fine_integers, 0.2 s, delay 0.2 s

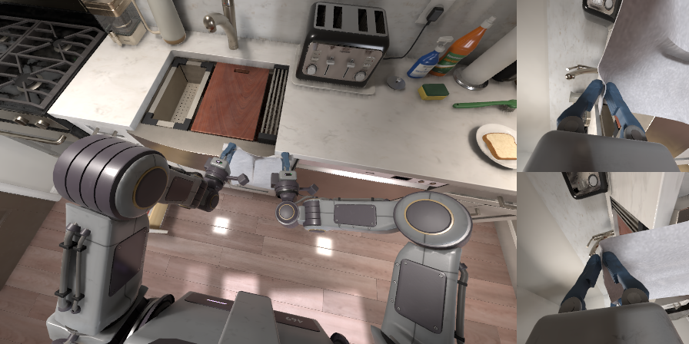R 462 -27 1029, 98 17 -10, -10 -2 -99, 1. L 464 143 1029, 98 -17 -10, -10 2 -100, 2. Base. Camera 215 10 1514, 36 7 -93, 18 -98 0
46225,-2748,102949,-13656,11542,-10409,144,46358,14342,102948,-11880,14136,-12797,186,0,0,0

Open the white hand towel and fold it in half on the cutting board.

49537,-4044,109992,-13961,11805,-10028,8,50651,11984,112126,-12226,14611,-12557,506,4,-1,0
